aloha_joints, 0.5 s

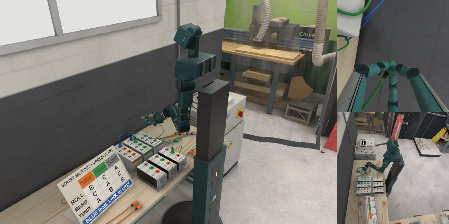R joints 35 3 95 41 -85 -40, 536 -95 210, 94 29 -19, 28 -30 91, 9, tips 0 -18 152, 0 0 149, -18 10 151. Torso joints 839. Base. Camera -755 1187 1252, 56 -68 -48, -78 -63 -2
[0.619, 0.056, 1.655, 0.719, -1.477, -0.699, 0.06, 0.000, -0.018, 0.152, 0.000, 0.000, 0.149, -0.018, 0.010, 0.151, 0.839, 0.000, 0.000, 0.000]

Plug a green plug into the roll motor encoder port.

[0.552, 0.088, 1.727, 0.617, -1.519, -0.887, 0.00, -0.001, 0.000, 0.142, -0.003, -0.003, 0.147, 0.000, -0.007, 0.138, 0.839, 0.000, 0.000, 0.000]
